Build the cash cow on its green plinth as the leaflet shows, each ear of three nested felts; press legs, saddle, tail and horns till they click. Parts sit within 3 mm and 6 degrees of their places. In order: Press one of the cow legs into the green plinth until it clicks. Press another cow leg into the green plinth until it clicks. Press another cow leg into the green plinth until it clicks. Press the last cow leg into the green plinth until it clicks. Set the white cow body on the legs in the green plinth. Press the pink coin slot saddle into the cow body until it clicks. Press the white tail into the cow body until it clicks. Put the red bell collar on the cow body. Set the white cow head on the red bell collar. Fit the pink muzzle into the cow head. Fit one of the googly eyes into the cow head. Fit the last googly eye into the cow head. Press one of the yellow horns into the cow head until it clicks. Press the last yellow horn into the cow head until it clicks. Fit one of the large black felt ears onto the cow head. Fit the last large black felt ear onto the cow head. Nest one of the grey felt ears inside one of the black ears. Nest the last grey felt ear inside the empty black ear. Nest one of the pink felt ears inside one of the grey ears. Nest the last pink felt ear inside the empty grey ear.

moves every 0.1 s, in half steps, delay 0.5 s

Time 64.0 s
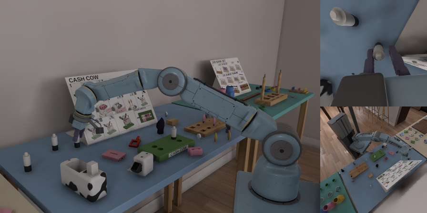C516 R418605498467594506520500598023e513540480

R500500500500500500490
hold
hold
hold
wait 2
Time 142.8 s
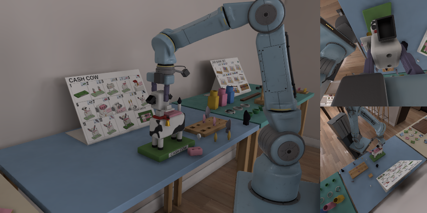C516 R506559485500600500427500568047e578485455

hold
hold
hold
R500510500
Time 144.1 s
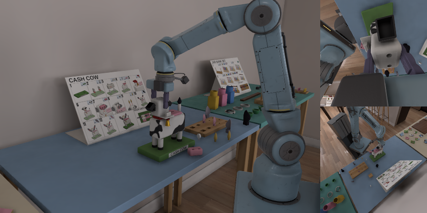C516 R506566485500600500427500568047e575485454

hold
hold
hold
hold
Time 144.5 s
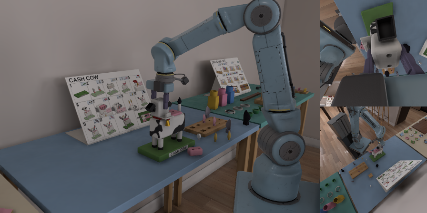C516 R506566485500600500427500569051e575485454

R501480498
R503458499500498500500
R509442500500494500500
R517442501500486500500
R546456505500464500500
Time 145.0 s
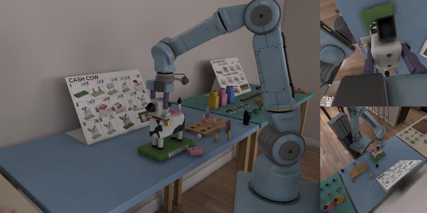C516 R506566485500600500427500569052e575485454

R575472510500442500513
R589488512498432499500
R588498514499430497500
R588510514501428498500
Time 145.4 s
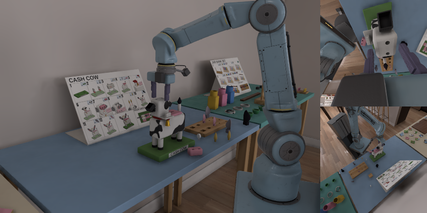C516 R508555485500600500424500565052e581484454

R587526511500430500500
R568570509498446499500
R542610508498466499500
R523630504500480500500
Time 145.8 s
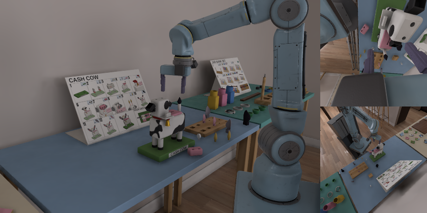C516 R528552488500600500401500515065e598482455

R514632502500488500500
R508632501500492500500
R506624501500494500500
R506596501
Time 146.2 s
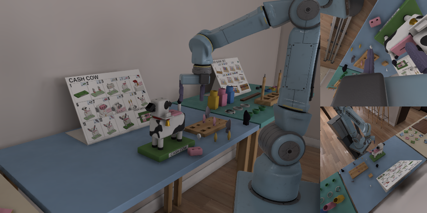C516 R541567490500600499402500480065e607482456

R505566502502498501500
R504534502
R500510500
R500500500
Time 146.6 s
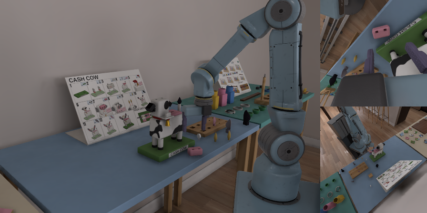C516 R544598490501600499404501473065e586483457

hold
hold
hold
hold
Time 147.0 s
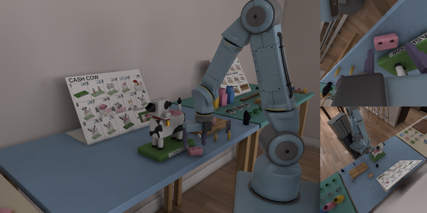C516 R544604491501600500404501472065e576485458

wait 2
R498518499
R497534501500498500500
R496536500
R498526499e475510522
R498514499e491504516
Re499502506
hold
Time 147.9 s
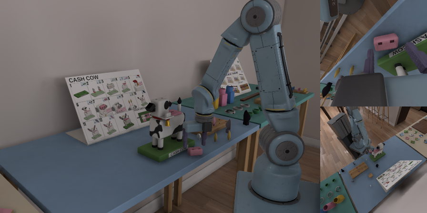C516 R544608491501600500404501471065e572486460

R500500500499500502482
hold
hold
hold
